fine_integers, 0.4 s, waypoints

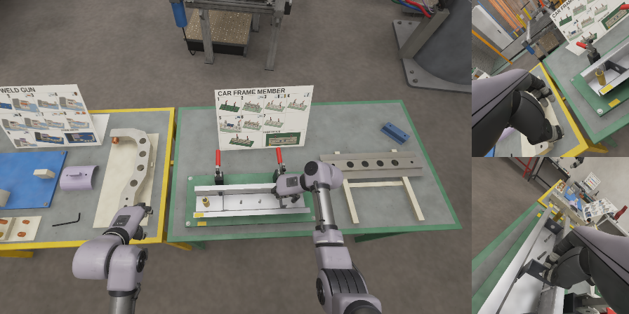R 468 -177 133, 2 5 -100, 2 100 5, 0, tips 15 40 124, 21 52 125, 5 54 125, -12 43 55, -28 40 51. L 341 281 262, 0 0 -100, -100 0 0, 44, tips 15 -17 124, 23 -76 125, 5 -76 125, -11 -40 66, -27 -37 59. Base. Head 0 64. Camera 222 0 985, 44 0 -90, 0 -100 0
46795,-17691,13283,337,31255,855,0,1469,3977,12412,2083,5192,12533,500,5362,12483,-1181,4309,5530,-2768,3988,5142,34090,28100,26209,22179,-22233,70,4366,1471,-1743,12439,2313,-7627,12549,500,-7590,12497,-1132,-4019,6579,-2701,-3742,5937,0,0,0,-9,11160

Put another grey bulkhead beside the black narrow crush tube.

46848,-17706,12349,346,31240,845,0,1646,4955,12099,1988,4567,12292,500,5017,12281,-1170,4313,5522,-2746,3996,5135,34108,28088,26215,22178,-22232,74,4382,1477,-1706,12474,2309,-7631,12547,500,-7573,12493,-1136,-4017,6589,-2730,-3757,5921,15,-7,0,16,11163
